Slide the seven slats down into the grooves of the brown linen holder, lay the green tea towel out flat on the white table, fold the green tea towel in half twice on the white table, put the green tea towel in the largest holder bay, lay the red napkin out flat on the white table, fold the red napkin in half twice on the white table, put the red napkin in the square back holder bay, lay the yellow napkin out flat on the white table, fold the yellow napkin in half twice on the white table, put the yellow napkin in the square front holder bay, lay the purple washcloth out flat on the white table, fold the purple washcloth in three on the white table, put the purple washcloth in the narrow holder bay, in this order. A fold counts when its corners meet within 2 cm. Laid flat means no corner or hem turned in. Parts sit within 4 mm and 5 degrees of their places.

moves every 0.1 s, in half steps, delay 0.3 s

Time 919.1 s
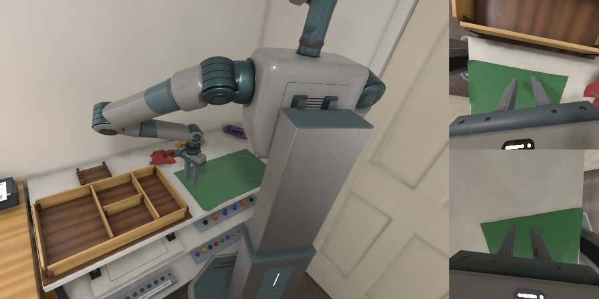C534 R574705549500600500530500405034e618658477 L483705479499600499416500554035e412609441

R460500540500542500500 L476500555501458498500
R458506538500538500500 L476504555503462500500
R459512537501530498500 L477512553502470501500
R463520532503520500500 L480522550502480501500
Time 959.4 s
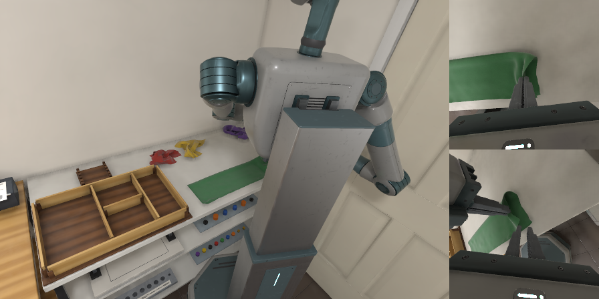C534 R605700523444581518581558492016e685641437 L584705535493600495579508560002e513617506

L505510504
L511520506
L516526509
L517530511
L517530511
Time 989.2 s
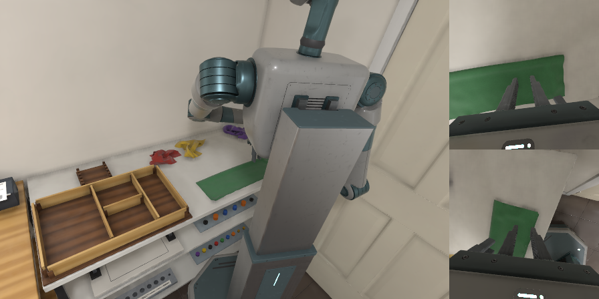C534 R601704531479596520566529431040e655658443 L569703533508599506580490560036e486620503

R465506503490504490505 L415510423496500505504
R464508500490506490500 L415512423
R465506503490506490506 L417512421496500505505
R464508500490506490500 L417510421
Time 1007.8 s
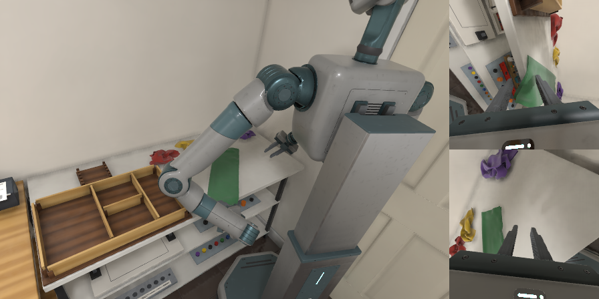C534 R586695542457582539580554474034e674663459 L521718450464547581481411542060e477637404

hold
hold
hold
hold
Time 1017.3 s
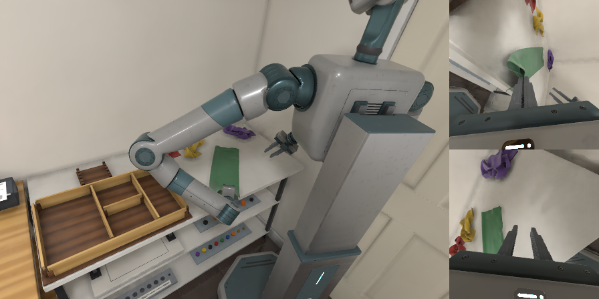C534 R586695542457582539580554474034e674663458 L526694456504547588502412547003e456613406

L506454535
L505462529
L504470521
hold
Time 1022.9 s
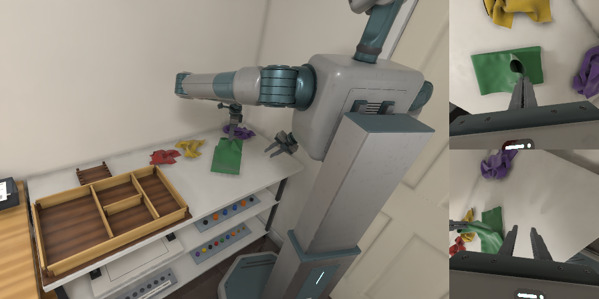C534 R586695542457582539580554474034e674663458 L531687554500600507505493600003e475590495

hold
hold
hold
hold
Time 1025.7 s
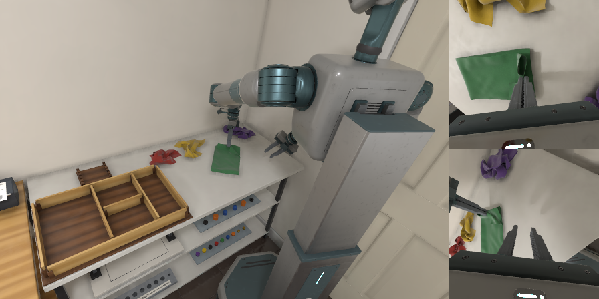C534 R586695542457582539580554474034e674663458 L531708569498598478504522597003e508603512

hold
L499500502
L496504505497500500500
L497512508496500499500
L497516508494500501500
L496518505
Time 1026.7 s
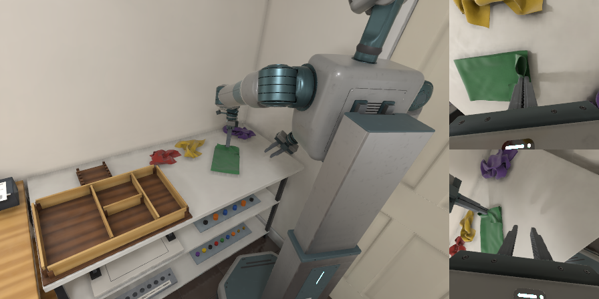C534 R586695542457582539580554474034e674663458 L530710571499597475504525597003e516605513

hold
L501498498502500501514
L502496501504500501508
L503496502507502500500
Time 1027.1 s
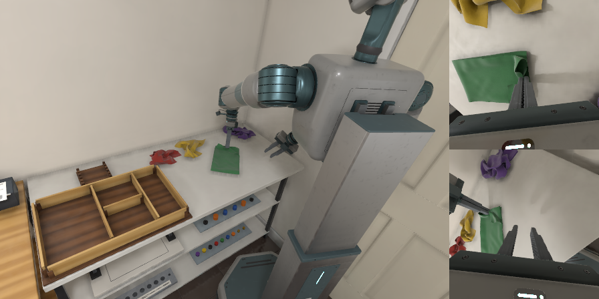C534 R586695542457582539580554474034e674663458 L529712571499597475504525597003e519606514

L502494504510502500507
L502494504510500500500
L501494506511500498508
L501494508513500500500
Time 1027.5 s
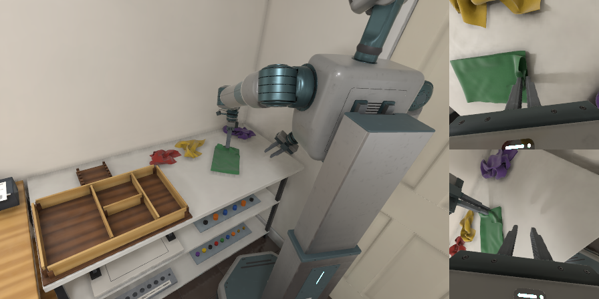C534 R587695542457582539580554474034e674663458 L530712572498597477504523597011e517606513

L502492511514500498500e466488495
L504490518518500499500e465486493
L503488522521500499503
L503484525522500497500
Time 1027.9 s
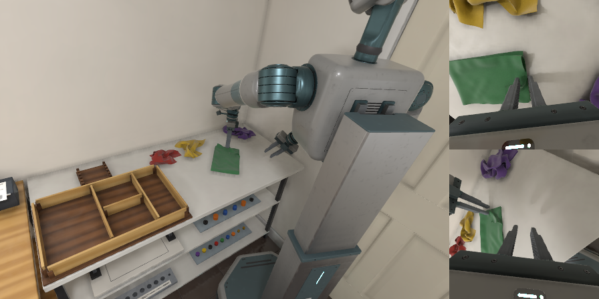C534 R586695542457582539580554474034e674663458 L530711573498599484505516599023e511605512

L503478522522500497500
L502470514521500499500
L504464505518500499500
L503458490514500498500
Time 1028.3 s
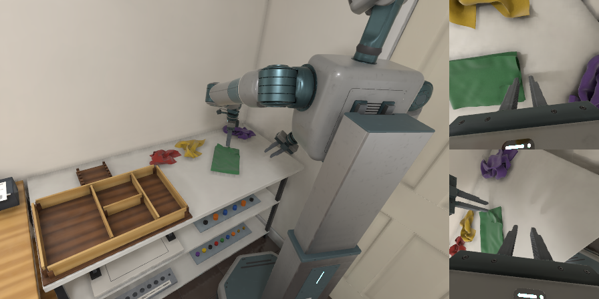C534 R586695542457582539580554474034e674663458 L530709577499600495505505600026e505603510

L504454475510500497500
L504452465507500498500
L502454461506500499500
L502462464
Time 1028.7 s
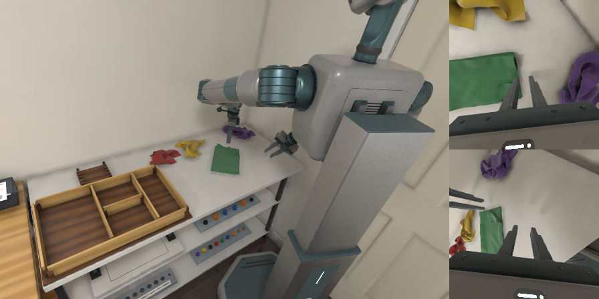C534 R586695542457582539580554474034e674663458 L530704578499600506505494600026e496599507

L502470471
L502480481
hold
hold
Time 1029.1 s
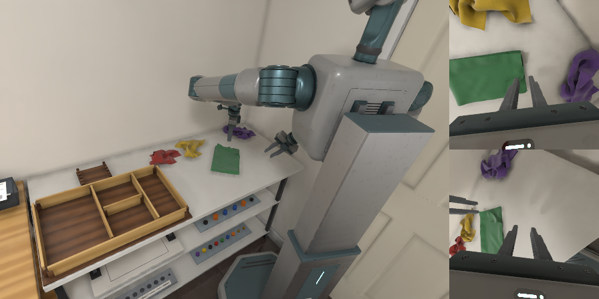C534 R586695542457582539580554474034e674663458 L531697573500600509505491599026e486595503

hold
L499502492500494500503
L497506485498486499493e498500499
L495512474497474498500
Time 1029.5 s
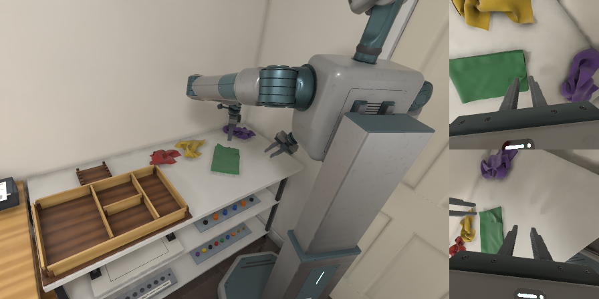C534 R586695542457582539580554474034e674663458 L531695571500600509505491599026e484594502

L493516467497466498485
L492520461496460499500
L493520460494458498496
L493520460494458498500
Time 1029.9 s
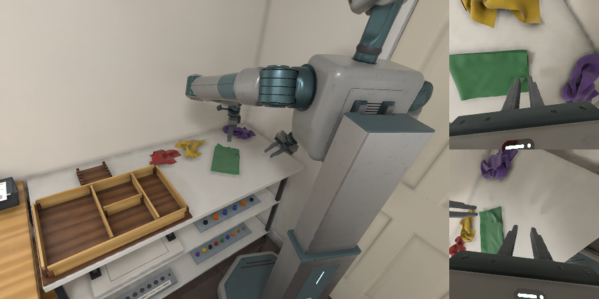C534 R586695542457582539580554474034e674663458 L530696569500600508495492600013e483594502

L492522458494458498500
L490520460494458498500
L492520461494458498491
L494522462496460499500
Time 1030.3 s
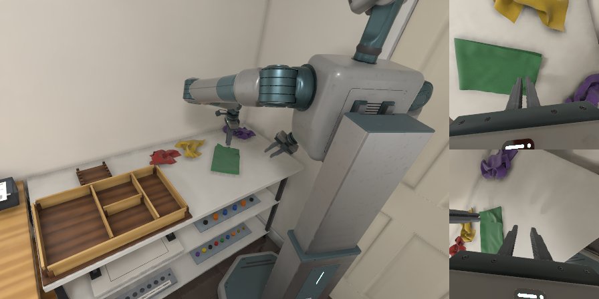C534 R586695542457582539580554474034e674663458 L529700562499600505471495596009e481597498

L495524466496464499500
L498526476497476500500
L500528487498486499500
L502528497
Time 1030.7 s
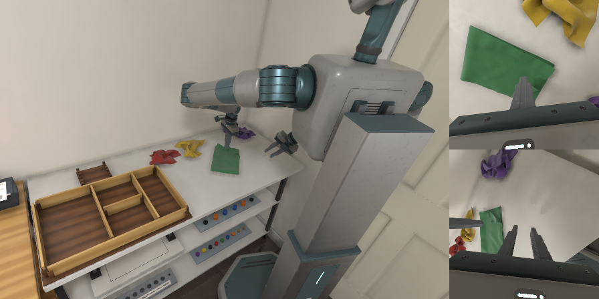C534 R586695542457582539580554474034e674663458 L527704556500600502449498586000e479600495

L503530500
L506526502
L509520504
L514510508e521504516
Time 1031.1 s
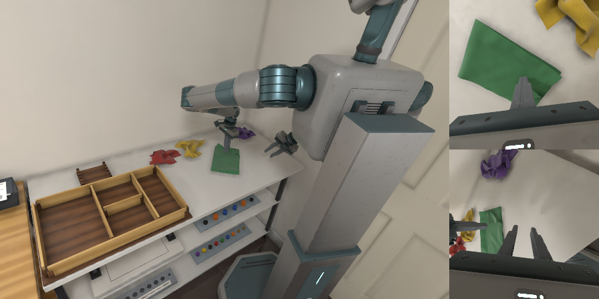C534 R586695542457582539580554474034e674663458 L527709554500600500442500581000e480603493

L518504509
L517500511
L519498512
L519496512
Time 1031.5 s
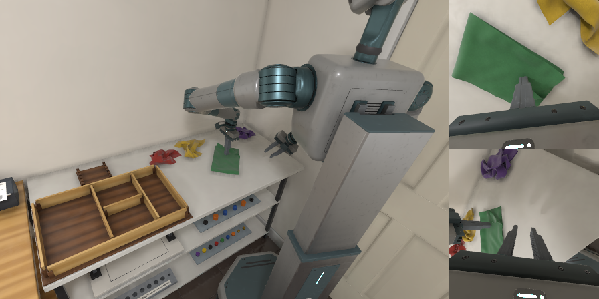C534 R586695542457582539580554474034e674663458 L528713555500600500442500581000e482606494

L519496512
L519494512
L520492513
L522490514
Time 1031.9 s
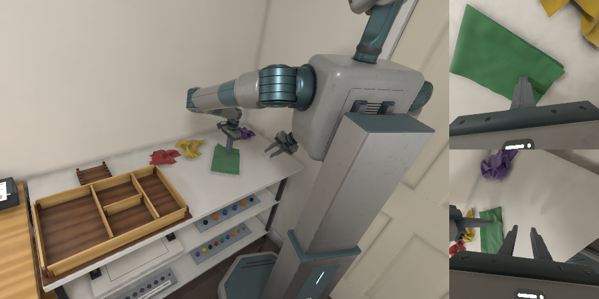C534 R586695542457582539580554474034e674663458 L531713557500600500442500581000e485606496

L522490514
L520490513
L520490513
L520490513
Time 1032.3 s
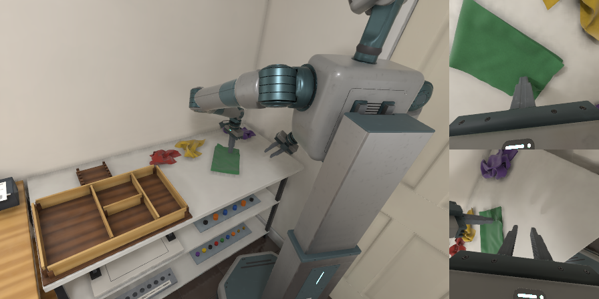C534 R586695542457582539580554474034e674663458 L534712560500600500442500581000e488606498

L520488513
L520488513
L520490513
L520492513
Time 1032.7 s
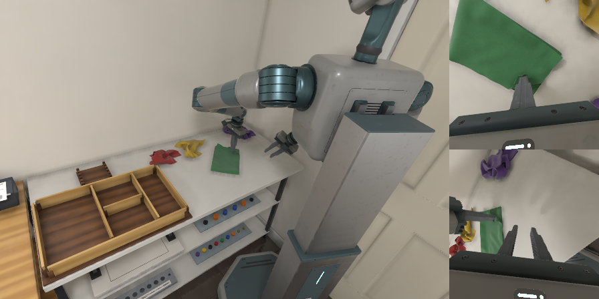C534 R586695542457582539580554474034e674663458 L538711562500600501442500581000e491606500

L520494513
L520496513
L520500513
L520502513
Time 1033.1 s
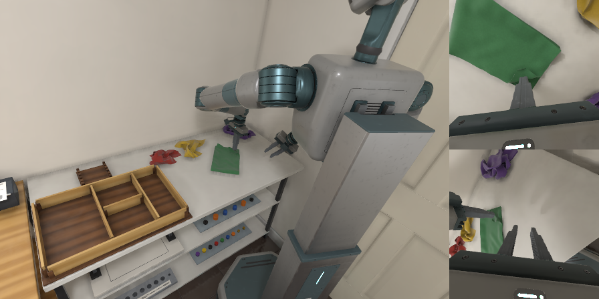C534 R586695542457582539580554474034e674663458 L541709565500600500442500581000e494606503

L520504513
L519506515
L519508515
L517508513
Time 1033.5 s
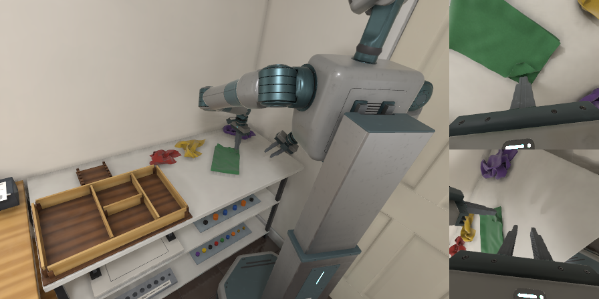C534 R586695542457582539580554474034e674663458 L544710567500600500442500581000e497606504

L517508513
L517504513
L516498515
L515488514
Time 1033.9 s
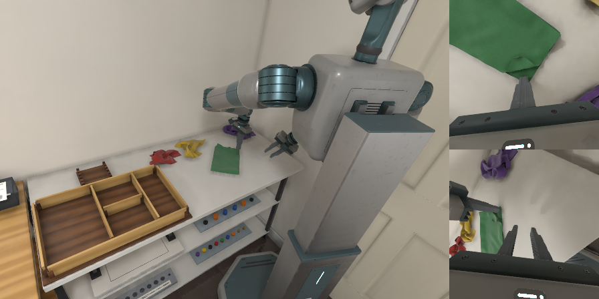C534 R586695542457582539580554474034e674663458 L547711570500600500442500581000e502607506

L507480510
L495466504e491478508
L481456495
L471446488
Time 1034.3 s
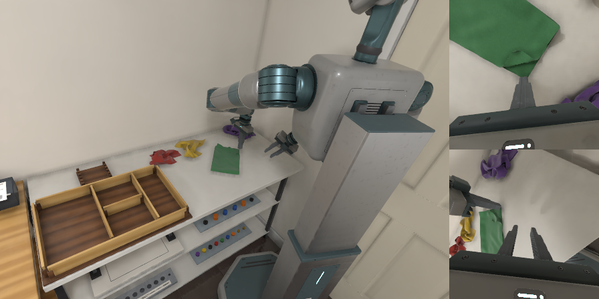C534 R586695542457582539580554474034e674663458 L550711573500600500442500581000e506608508

L467442485
L471450485
L476460489
L485476493
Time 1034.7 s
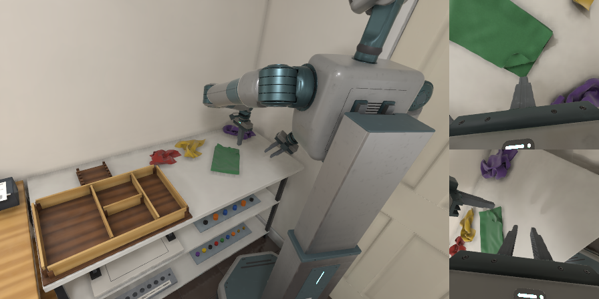C534 R586695542457582539580554474034e674663458 L547704572500600501442499581000e502603508

hold
L500494497
hold
hold
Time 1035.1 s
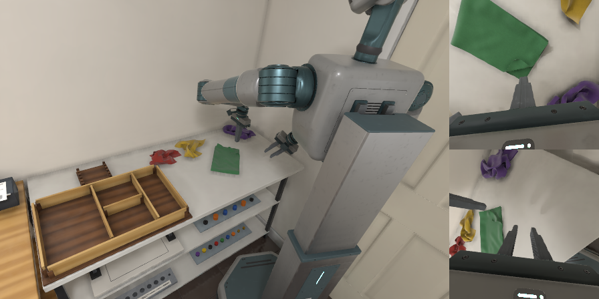C534 R586695542457582539580554474034e674663458 L543698571500600501442499581000e495600507

hold
L500498497500508500500
L498500496500516500514
L496502492500526500507
L494502488500534500503
L493502487500540500500
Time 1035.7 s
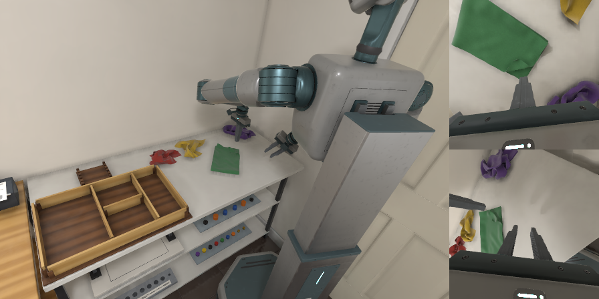C534 R586695542457582539580554474034e674663458 L543698571500600500443500582000e495599506

L493502487502544501503
L493504487502544501500e496492502
L493504487500544500503
L494502488500544500500
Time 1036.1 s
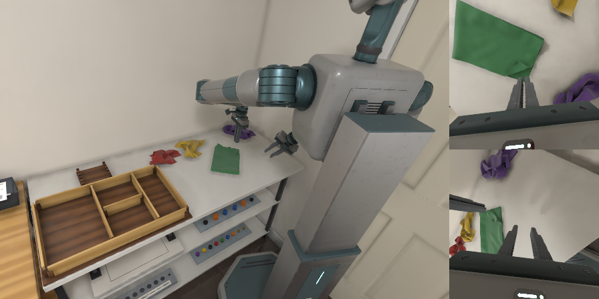C534 R586695542457582539580554474034e674663458 L542698569500600500458500591006e493599506

L494502488500544500500
L494504488500544500500
L493504487499542502505
L494502485499542502500
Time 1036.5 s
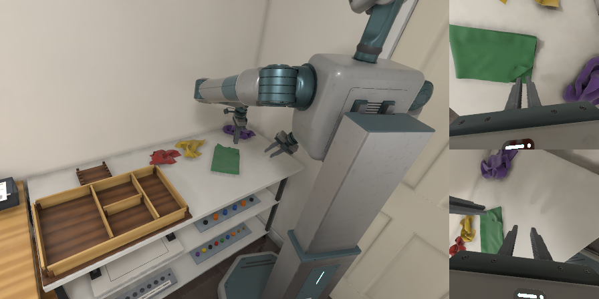C534 R586695542457582539580554474034e674662458 L540699568500600501483499599012e492598505

L494502485500544500500
L493502487500544500500
L493504487500544500505
L494504488500544500500
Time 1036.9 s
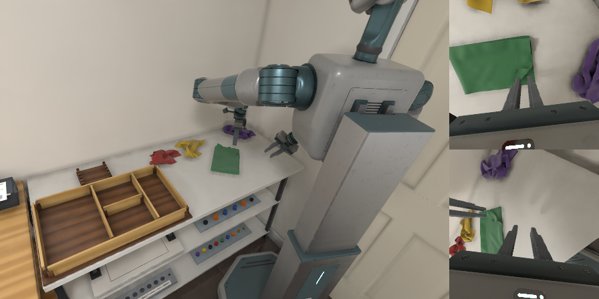C534 R586695542457582539580554474034e674662458 L539700566500600500508500600017e491597505

L494504488500544500500
L494502488500542500500e494492501
L493502487500542500505e494492501
L493502487500544500500e494492501
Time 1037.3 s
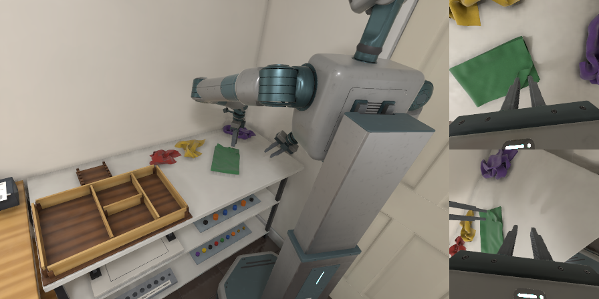C534 R586695542457582539580554474034e674662458 L538701564500600500531500595022e489597504

L494502488502544501500
L494502488502542501500
L494504488500540500503
L496510489500532500500
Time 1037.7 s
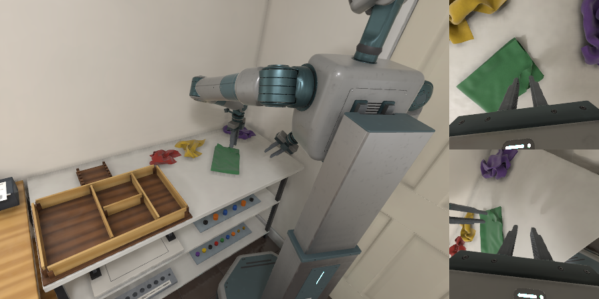C534 R586695542457582539580554474034e674663458 L536702562500600500556500583027e488596504

L499518492500522500500
L499520494
L500518497
L501510498500502500500
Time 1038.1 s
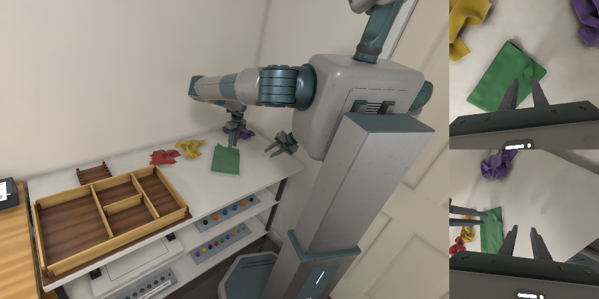C534 R586695542457582539580554474034e674663458 L535703560500600501574500567030e486595503

hold
hold
hold
L501504496500500500497
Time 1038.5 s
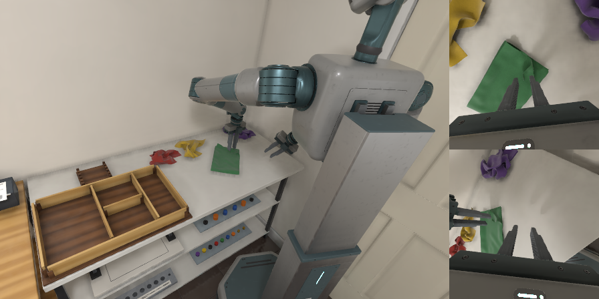C534 R586695542457582539580554474034e674663458 L535706560500600501577500564030e487597503

L501508496500500500491
L501516496500498500500
L500518497
L500520497
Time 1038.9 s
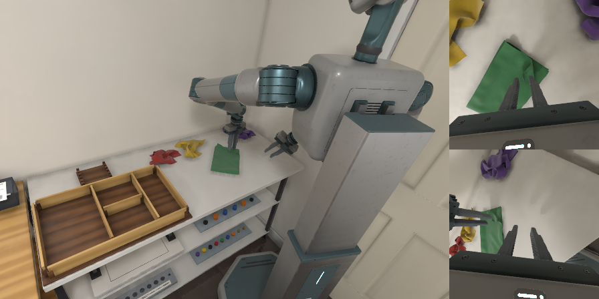C534 R586695542457582539580554474034e674663458 L535707560500600500577500563020e487597503

L501518498
L501518498
L501516498500500500503
L500514497
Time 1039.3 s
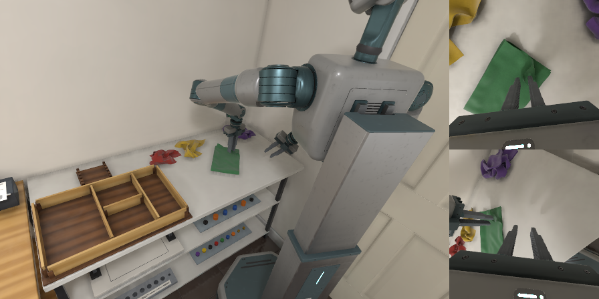C534 R586695542457582539580554474034e674663458 L535710559500600500577500564021e488599503

L500510497500500500495
L501506498
hold
hold
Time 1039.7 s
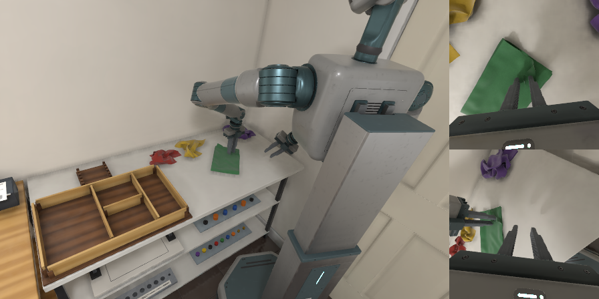C534 R586695542457582539580554474034e674663458 L535713559500600500577500564024e490601502

hold
hold
hold
L500498497502500501495
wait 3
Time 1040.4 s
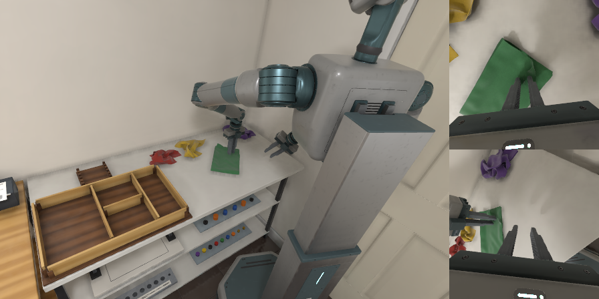C534 R586695542457582539580554474034e674663458 L535714559500600500577500564019e490602502

hold
L501500498500500500495
hold
hold
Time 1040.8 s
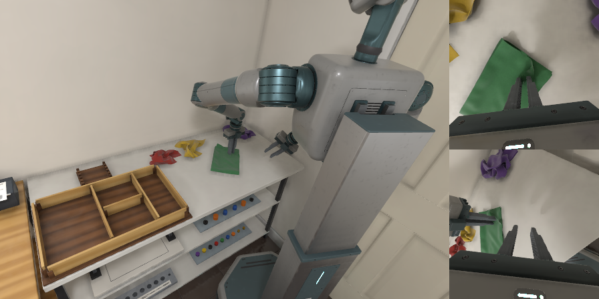C534 R586695542457582539580554474034e674663458 L535714559500600501577500564014e490602502

L501498498
L501498498500500500497
hold
L501498498500500500504
hold
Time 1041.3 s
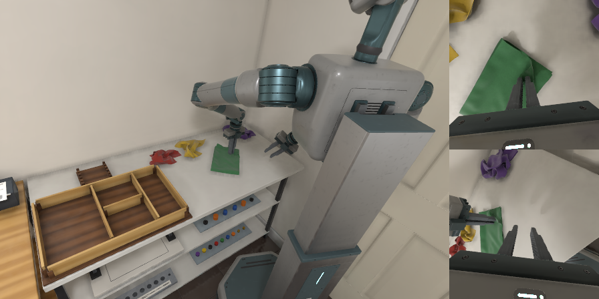C534 R586695542457582539580554474034e674663458 L535714559500600501577500564008e490602502

L501498498500500500495
hold
hold
hold
hold
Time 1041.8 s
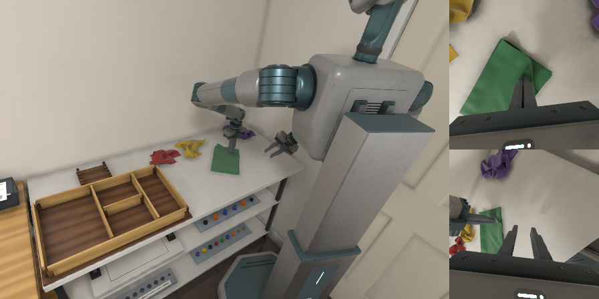C534 R586695542457582539580554474034e674663458 L535714559500600501577500564002e490602502

hold
L501496498
L503492500
L503484500
L503480502
L505478504
L509478504499500502500
L512480507498500503500
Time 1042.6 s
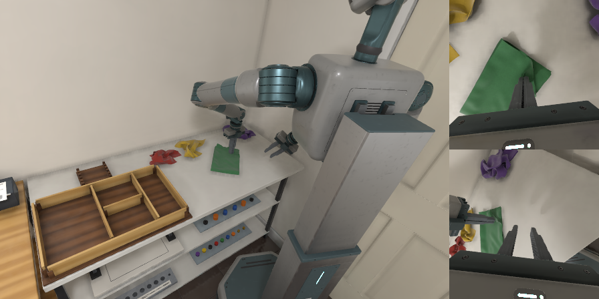C534 R586695542457582539580554474034e674663458 L535713560500600501577499564002e490601502

L515482507496502505500
L516484509496500505500
L517486511496500505500
L516486512495500506500e533490525
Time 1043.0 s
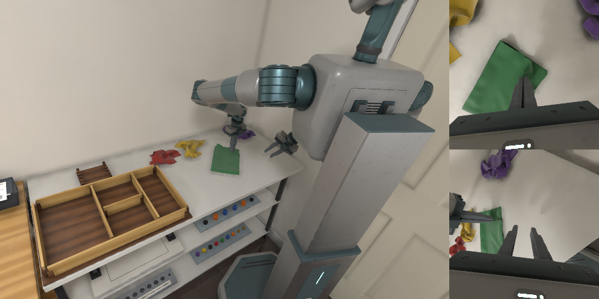C534 R586695542457582539580554474034e674663458 L537709561499600500577501564002e490600503

L516486512495500506500
L519490512495500506500
L519496512495500506500
L520500513496500509500
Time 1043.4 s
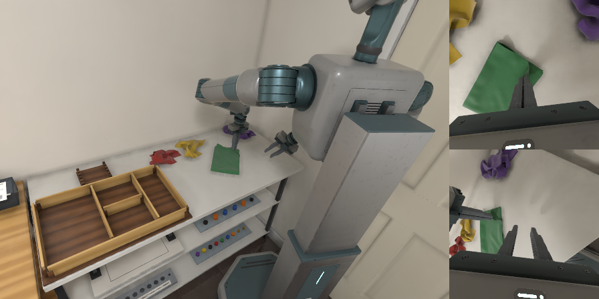C534 R586695542457582539580554474034e674663458 L539707563496600497577505564002e494598507

L517502513496500509500
L517502513496500509500
L517504513495500506500
L516506512495500506500
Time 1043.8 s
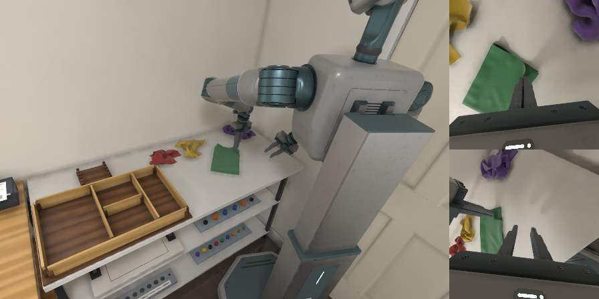C534 R586695542457582539580554474034e674663458 L542707565492600494577510563002e500598510

L514508511494500508500
L513508510496500509500
L512510507496500509500
L511512508496500509500
